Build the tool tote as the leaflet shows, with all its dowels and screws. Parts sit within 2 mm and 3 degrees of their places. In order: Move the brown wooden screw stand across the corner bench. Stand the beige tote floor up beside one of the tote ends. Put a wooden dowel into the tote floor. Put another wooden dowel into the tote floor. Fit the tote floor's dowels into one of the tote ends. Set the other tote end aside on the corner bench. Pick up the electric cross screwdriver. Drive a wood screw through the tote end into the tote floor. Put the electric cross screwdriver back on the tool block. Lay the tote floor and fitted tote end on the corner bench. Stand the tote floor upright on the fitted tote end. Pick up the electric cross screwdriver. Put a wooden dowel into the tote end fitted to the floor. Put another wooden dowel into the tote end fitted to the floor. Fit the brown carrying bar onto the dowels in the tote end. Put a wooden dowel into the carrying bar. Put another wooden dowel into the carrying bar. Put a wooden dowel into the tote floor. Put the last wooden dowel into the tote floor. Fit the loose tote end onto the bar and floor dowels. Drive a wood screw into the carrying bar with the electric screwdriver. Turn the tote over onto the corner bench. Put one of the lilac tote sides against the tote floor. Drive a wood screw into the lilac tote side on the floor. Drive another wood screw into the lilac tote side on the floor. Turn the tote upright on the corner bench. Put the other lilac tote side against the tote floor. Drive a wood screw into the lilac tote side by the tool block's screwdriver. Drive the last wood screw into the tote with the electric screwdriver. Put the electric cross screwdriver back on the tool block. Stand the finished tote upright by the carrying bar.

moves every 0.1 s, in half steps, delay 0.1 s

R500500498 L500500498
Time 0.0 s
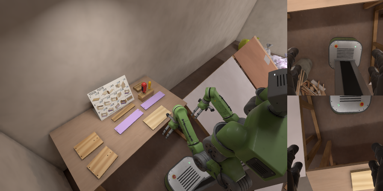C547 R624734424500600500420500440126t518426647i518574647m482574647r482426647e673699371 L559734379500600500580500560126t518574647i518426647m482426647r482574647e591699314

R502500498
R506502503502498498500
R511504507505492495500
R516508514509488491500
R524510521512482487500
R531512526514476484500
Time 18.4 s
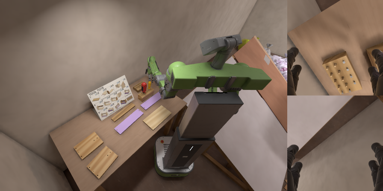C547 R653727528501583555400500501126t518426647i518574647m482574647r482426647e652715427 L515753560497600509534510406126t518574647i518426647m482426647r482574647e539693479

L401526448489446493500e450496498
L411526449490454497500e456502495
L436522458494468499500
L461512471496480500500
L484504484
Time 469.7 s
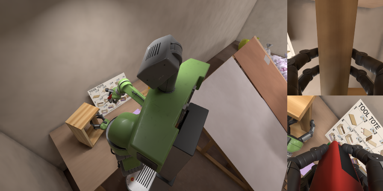C547 R438694424449581529493462592021t519482645i518519646m482516645r482484645e532690392 L398746405408500539461499408048t519531646i518468646m482468646r482532646e480708318

R457442485532458486500i510450464m507453462r508548462
R455444485530458485500i510450464m507453462r508548462
R454446482530458483500i510450464m507453462r508548462
R454446481532458482500i510450464m507453462r508548462
R454450481532458482500i510450464m507453462r508548462
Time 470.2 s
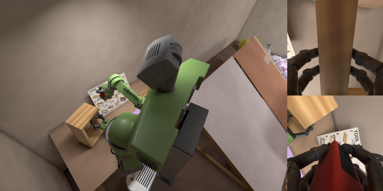C547 R425680421449580533455443569021t519482645i518519646m482516645r482484645e515684394 L398746405408500539461499408048t519531646i518468646m482468646r482532646e480708318

R454452479530458481500i510450464m507453462r508548462
R454454479529458479500i510450464m507453462r508548462
R452456476529458479500i510450464m508453462r508548462
R453460474529458479500i510450464m508453462r508548462
R455462475527458477500i510450464m508453462r508548462
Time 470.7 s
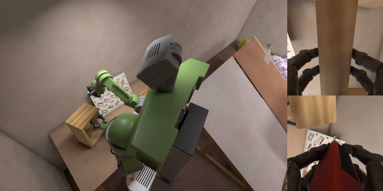C547 R412669415451580536424441529021t519482645i518519646m482516645r482484645e499675392 L398746405408500539461500408048t519531646i518468646m482468646r482532646e481708318

R457464473527458475500i510450464m508453462r508548462
R457464473525458475500i510450464m508453462r508548462
R457468471523456475500i510450464m508453462r508548462
R457470469521456474500i510450464m508453462r508548462
R458474465519454474500i510450464m508453462r508548462e443462485
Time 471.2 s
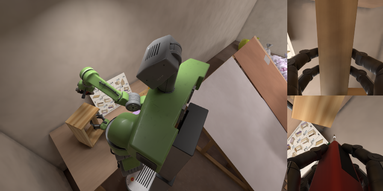C547 R400661409457583536410460485021t519482645i518519646m482516645r482484645e485664389 L398746405408500539461500408048t519531646i518468646m482468646r482531646e481708318

R460476465519454474500i510450464m508453462r508548462e449458486
R464478468517456472500i510450464m508453462r508548462e459448487 Le500498504
R466478466515456472500i510450464m508453462r508548462e467438488 Le500500504
R468484464511454473500i510450464m508453462r508548462e467442490 Le500506500
R470484464509454473500i510450464m508453462r508548462e469442492 Le500506500
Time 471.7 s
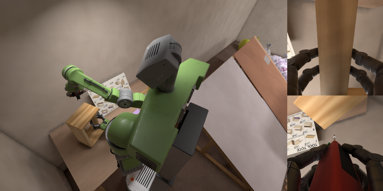C547 R389657400465587534418488445021t519482645i518519646m482516645r482484645e473651385 L398746405408500539461500408048t519531646i518468646m482468646r482531646e481708318

R474488465507454473500i510450464m508453462r508548462e471442493 Le500506500
R476490463505454474500i510450464m508453462r508548462e471446493 Le500506500
R480492461503452474500i510450464m508453462r508548462
R484494462501452474500i510450464m508453462r508548462
R486496464499452476500i510450464m508453462r508548462
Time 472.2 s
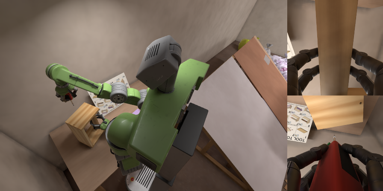C547 R382655390475593526448510415021t519482645i518519646m482516645r482484645e465636383 L398746405408500539461500408048t519531646i518468646m482468646r482531646e481710317

R490498465495450477500i510450464m508453462r508548462
R494498463492450479500i510450464m508453462r508548462
R498500466492450479500i510450464m508453462r508548462
R502502464492450481500i510450464m508453462r508548462
R506502464488450482500i510450464m508453462r508548462
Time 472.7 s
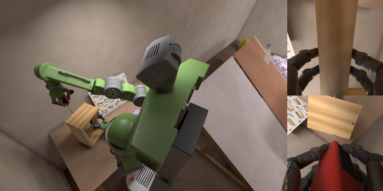C547 R380656381486598514487513402021t519482645i518519646m482516645r482484645e459625382 L398746405408500539461500408048t519531646i518468646m482468646r482531646e481710317

R510504467488450484500i510450464m508453462r508548462
R511504471487452486500i510450464m508453462r508548462
R511504475489460491500i510450464m508453462r508548462
R510502483491472493500i510450464m508453462r508548462
R509502489495484495500i510450464m508453462r508548462
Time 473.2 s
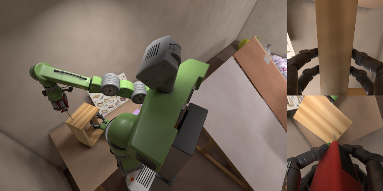C547 R381658372497600500533501406021t519482645i518519646m482516645r482484645e456620382 L398746405408500539461500408048t519531646i518468646m482468646r482531646e481710317

Ri510450464m508453462r508548462
Ri510450464m508453462r508548462
Ri510450464m508453462r508548462
Ri510450464m508453462r508548462
Ri510450464m508453462r508548462
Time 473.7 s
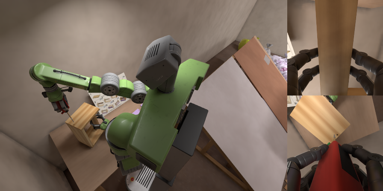C547 R382659372499600498537499407021t519482645i518519646m482516645r482484645e456619382 L398746405408500539461500408048t519531646i518468646m482468646r482531646e481710317

Ri510450464m508453462r508548462
R510496501i510450464m508453462r508548462
Ri510450464m508453462r508548462
Ri510450464m508453462r508548462
R506496501i510450464m508453462r508548462
Ri510450464m508453462r508548462
Ri510450464m508453462r508548462
R505500495i510450464m508453462r508548462
R505502489500498500500i510450464m508453462r508548462
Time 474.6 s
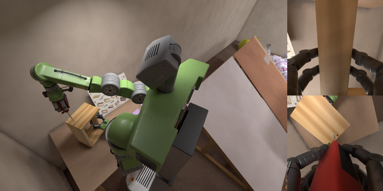C547 R382659372499600498537499407021t519482645i518519646m482516645r482484645e457620382 L398746405408500539461500408048t519531646i518468646m482468646r482531646e481710317

R506504485i510450464m508453462r508548462
R506502485500498502500i510450464m508453462r508548462
R505500489i510450464m508453462r508548462
R507498495i510450464m508453462r508548462
Ri510450464m508453462r508548462
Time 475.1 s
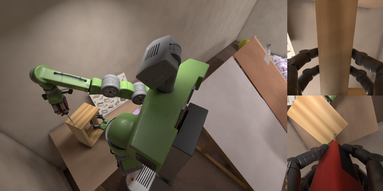C547 R382660369498600498538499408021t519482645i518519646m482516645r482484645e457621380 L398746405408500539461500408048t519531646i518468646m482468646r482531646e481710317

Ri510450464m508453462r508548462
Ri510450464m508453462r508548462
R504502500498502500500i510450464m508453462r508548462
R502508500i510450464m508453462r508548462
R502512500i510450464m508453462r508548462
R504510500i510450464m508453462r508548462
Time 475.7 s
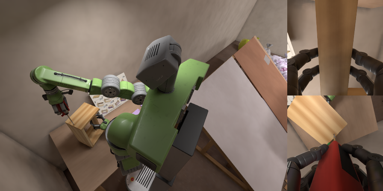C547 R382661369498600497537498407021t519482645i518519646m482516645r482484645e457622380 L398746405408500539461500408048t519531646i518468646m482468646r482531646e481710317

R506508499i510450464m508453462r508548462
R506506499i510450464m508453462r508548462
R504504498i510450464m508453462r508548462
Ri510450464m508453462r508548462
Ri510450464m508453462r508548462
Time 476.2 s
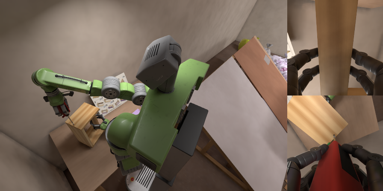C547 R382664368498600497537498407021t519482645i518519646m482516645r482484645e457625380 L398746405408500539461500408048t519531646i518468646m482468646r482531646e481710317

R506496501i510450464m508453462r508548462
Ri510450464m508453462r508548462
Ri510450464m508453462r508548462
R506502501i510450464m508453462r508548462
R506510499i510450464m508453462r508548462
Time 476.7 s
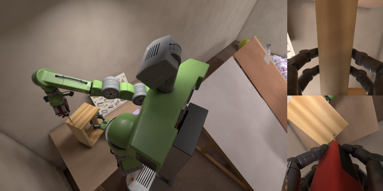C547 R382664369498600497537498407021t519482645i518519646m482516645r482484645e457625380 L398746405408500539461500408048t519531646i518468646m482468646r482531646e481710317

R506514501i510450464m508453462r508548462
R506512501i510450464m508453462r508548462 L502498498
R506512501i510450464m508453462r508548462 Le497494510
R508514501i510450464m508453462r508548462 L500498498
R508518501i510450464m508453462r508548462
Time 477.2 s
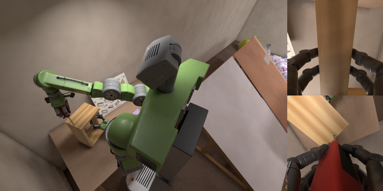C547 R382667369498600497537498407021t519482645i518519646m482516645r482484645e457628381 L398746405408500539461500408048t519531646i518468646m482468646r482531646e481709317

R506520501i510450464m508453462r508548462
Ri510450464m508453463r508548463
Ri510450464m508453463r508548463
R504522500i510450464m508453463r508548463
Ri510450464m508453463r508547463
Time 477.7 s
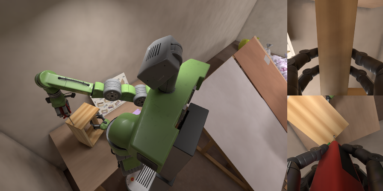C547 R383667369497600497538499407021t519482645i518519646m482516645r482484645e457629381 L398746405408500539461500408048t519531646i518468646m482468646r482531646e481709317

Ri510450464m508453463r508547463
Ri510450464m508453463r508547463
R504520500i510450464m508453463r508547463
R504520500i510450464m508453463r508547463
Ri510450464m508453463r508547463
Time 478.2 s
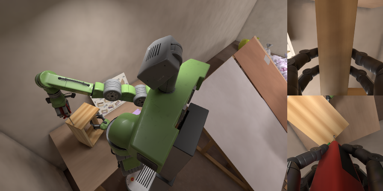C547 R383668369496600497538499407021t519482645i518519646m482516645r482484645e457629381 L398746405408500539461500408048t519531646i518468646m482468646r482531646e481709317

Ri510450464m508453463r508547463
R506520501i510450464m508453463r508547463
Ri510450464m508453463r508547463
Ri510450464m508453463r508547463
R504520500i510450464m508453463r508547463
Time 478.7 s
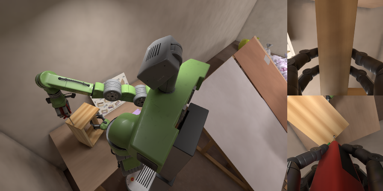C547 R383668369496600497538499407021t519482645i518519646m482516645r482484645e457630381 L398746405408500539461500408048t519531646i518468646m482468646r482531646e481709317

Ri510450464m508453463r508547463
Ri510450464m508453463r508547463
Ri510450464m508453463r508547463
R504520500i510450464m508453463r508547463
Ri510450464m508453463r508547463
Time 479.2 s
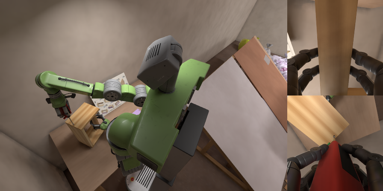C547 R383668369497600497538498407021t519482645i518519646m482516645r482484645e457630381 L398746405408500539461500408048t519531646i518468646m482468646r482531646e481709317

Ri510450464m508453463r508547463
R506520501i510450464m508453463r508547463
Ri510450464m508453463r508547463
R504520500i510450464m508453463r508547463
R504520500i510450464m508453463r508547463
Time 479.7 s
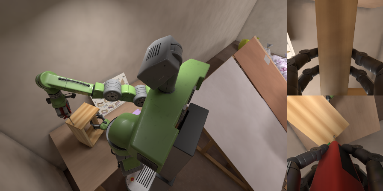C547 R383669369496600497538498407021t519482645i518519646m482516645r482484645e457630381 L398746405408500539461500408048t519531646i518468646m482468646r482531646e481709317

Ri510450464m508453463r508547463
R504520500i510450464m508453463r508547463
Ri510450464m508453463r508547463
Ri510450464m508453463r508547463
Ri510450464m508453463r508547463
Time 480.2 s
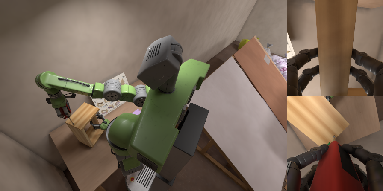C547 R383669369497600497538498408021t519482645i518519646m482516645r482484645e457630381 L398746405408500539461500408048t519531646i518468646m482468646r482531646e481709317

Ri510450464m508453463r508547463
Ri510450464m508453463r508547463
Ri510450464m508453463r508547463
Ri510450464m508453463r508547463
R506520501i510450464m508453463r508547463
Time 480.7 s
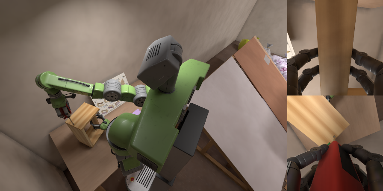C547 R383669369497600497538498408021t519482645i518519646m482516645r482484645e457630381 L398746405408500539461500408048t519531646i518468646m482468646r482531646e481709317

Ri510450464m508453463r508547463
Ri510450463m508453463r508547463
R504520500i510450463m508453463r508547463
Ri510450463m508453463r508547463
Ri510450463m508453463r508547463
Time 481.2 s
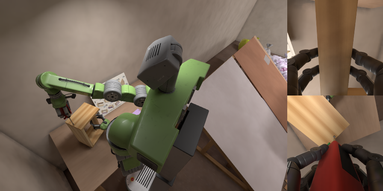C547 R383669369496600497538498408021t519482645i518519646m482516645r482484645e457631381 L398746405408500539461500408048t519531646i518468646m482468646r482531646e481709317

R504520500i510450463m508453463r508547463
Ri510450463m508453463r508547463
R506522501i510450463m508453463r508547463
Ri510450463m508453463r508547463
Ri510450463m508453463r508547463
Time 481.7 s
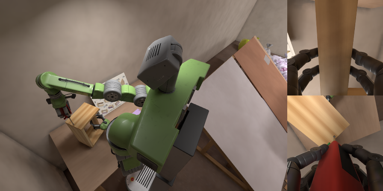C547 R383669369496600497538498408021t519482645i518519646m482516645r482484645e457631381 L398746405408500539461500408048t519531646i518468646m482468646r482531646e481709317

R504522500t500536478m500453465r500547465
hold
R504522500
hold
R504522502
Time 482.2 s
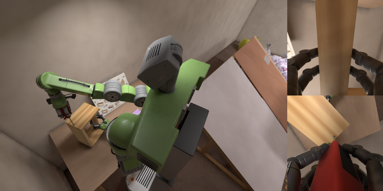C547 R383670369496600497538498408020t520483645i518519646m482516645r482484645e457631381 L398746405408500539461500408048t519531646i518468646m482468646r482531646e481709317

R504524502
hold
hold
R504524500
hold
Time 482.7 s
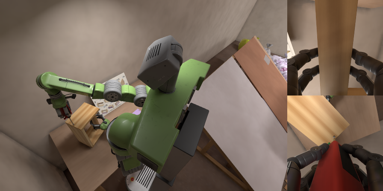C547 R383670369497600497538498408020t520483645i518519646m482516645r482484645e457631381 L398746405408500539461500408048t519531646i518468646m482468646r482531646e481709317

hold
hold
R504524502
hold
R504526500
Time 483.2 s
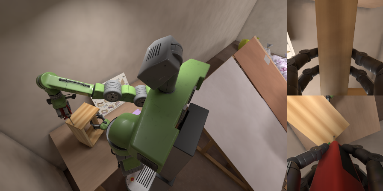C547 R383670369497600497538498408020t520483645i518519646m482516645r482484645e457631381 L398746405408500539461500408048t519531646i518468646m482468646r482531646e481709317

hold
hold
R504526502
hold
R504526500
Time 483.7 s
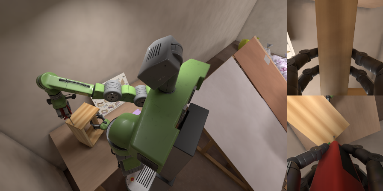C547 R383670369496600497538498408020t520483645i518519646m482516645r482484645e457631381 L398746405408500539461500408048t519531646i518468646m482468646r482531646e481709317

R504528500
hold
R506528501502504496500
hold
R504528500
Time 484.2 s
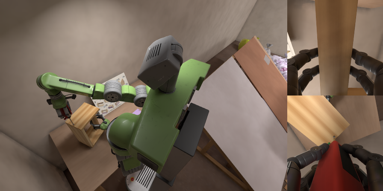C547 R383670369496600497538498408020t520483645i518519646m482516645r482484645e457632381 L398746405408500539461500408048t519531646i518468646m482468646r482531646e481709317

hold
R504528502
hold
R504530502
hold
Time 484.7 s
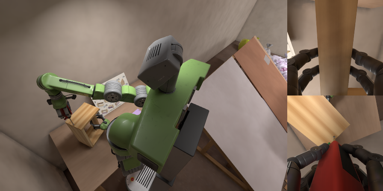C547 R383671369496600497538499408020t520483645i518519646m482516645r482484645e457632381 L398746405408500539461500408048t519531646i518468646m482468646r482531646e481709317

hold
hold
R504530500
hold
hold
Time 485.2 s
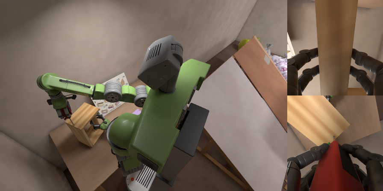C547 R383671369496600497538499408020t520483645i518519646m482516645r482484645e457632381 L398746405408500539461500408048t519531646i518468646m482468646r482531646e481709317

hold
R504530502
hold
R504530502
hold
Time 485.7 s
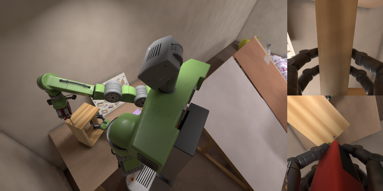C547 R383671369496600497538499408020t520483645i518519646m482516645r482484645e457632381 L398746405408500539461500408048t519531646i518468646m482468646r482531646e481709317

R504532500
hold
hold
R504532502
hold
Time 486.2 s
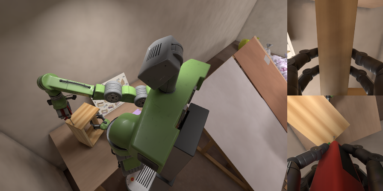C547 R383671369496600497538499408020t521483645i518519646m482516645r482484645e457633381 L398746405408500539461500408048t519531646i518468646m482468646r482531646e481709317

R504532502
hold
R504532502
R504534502
hold
